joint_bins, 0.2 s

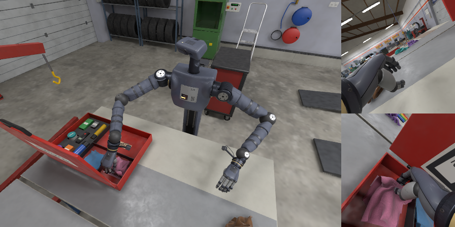R joints 65 43 -74 75 51 -53 39, 680 -286 51, -1 0 -100, 100 -1 -1, 2, tips 14 42 123, 21 60 125, 4 58 125, -13 55 123, -27 57 110. L joints -4 69 -18 109 10 -8 62, 540 337 88, 52 -27 -81, -81 15 -57, 35, tips 15 -22 124, 21 -72 125, 4 -72 125, -13 -72 122, -28 -75 110. Torso joints 708. Base. Camera 1011 228 982, -69 -28 -67, -38 92 1

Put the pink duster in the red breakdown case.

128 123 128 119 129 131 124 0 128 128 128 128 128 128 128 128 128 128 128 128 128 128 128 128 128 128 128 128 128 128 93 128 128 128 128 128 128 128 128 128 128 128 128 128 128 128 128 128 128 128
